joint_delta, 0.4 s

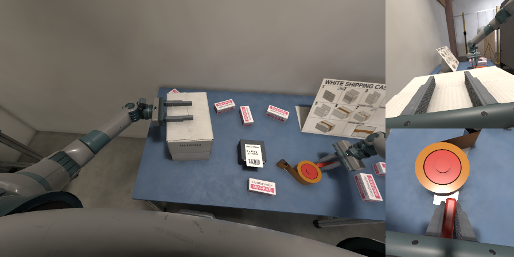R joints 40 55 -70 46 107 -67 53, 498 -571 798, -9 36 -93, 97 24 0, 22. L joints 22 33 -38 79 134 -54 80, 597 88 1011, 21 -98 -4, -98 -21 0, 70. Torso joints 917. Base. Head 8 58. Camera 122 8 1627, 52 7 -85, 14 -99 0

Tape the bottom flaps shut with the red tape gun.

R503526502546496499525490 L499500499499498501499500
